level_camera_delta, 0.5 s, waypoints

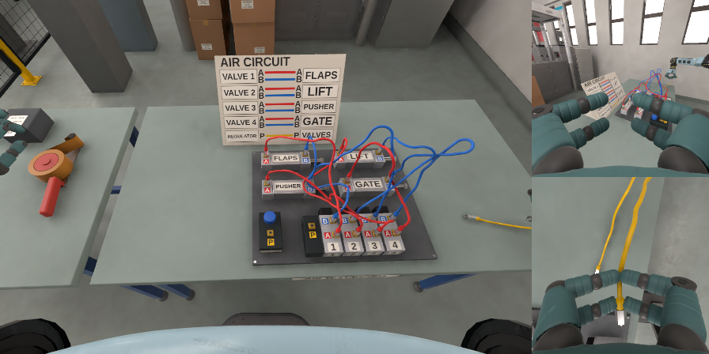R 683 570 245, 12 99 1, 13 0 -99, 0, tips 19 -7 109, 19 7 109, -19 10 106, -19 -11 106. L -422 313 306, 87 0 50, 50 0 -87, 26, tips 19 21 109, 19 -21 109, -19 -21 109, -19 21 109. Base. Head 0 57. Camera 1541, 0 84 54, 100 0 0

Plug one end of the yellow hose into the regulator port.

R490420520510474460501t500509493i500486489m500492494r500508494 L500499500500500500499t500500500i500500500m500500500r500501500 B500500500 E499500
